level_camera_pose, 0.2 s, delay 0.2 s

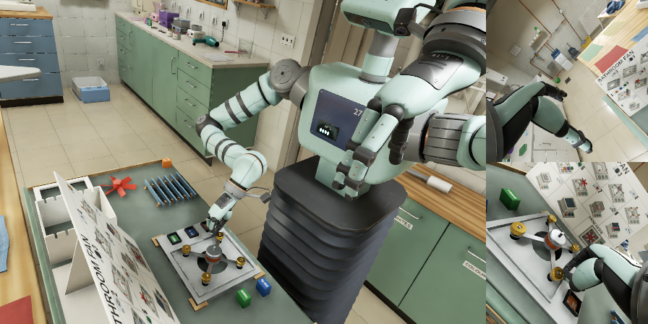R 13 610 645, -1 100 0, -75 -1 -66, 0, tips 10 43 98, 14 46 103, 5 38 53. L 148 144 263, 0 100 0, 76 0 65, 81, tips 13 10 103, 18 -89 104, 3 -90 105. Base. Camera 1512, 7 51 86, 99 -14 0
R503652411499600500425499434000t500500500i500500500m500500500 L537536316500600500576500565081t500500500i500500500m500500500 B500500500

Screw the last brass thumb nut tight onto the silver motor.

R504652411501600500428500430000t507522485i508468477
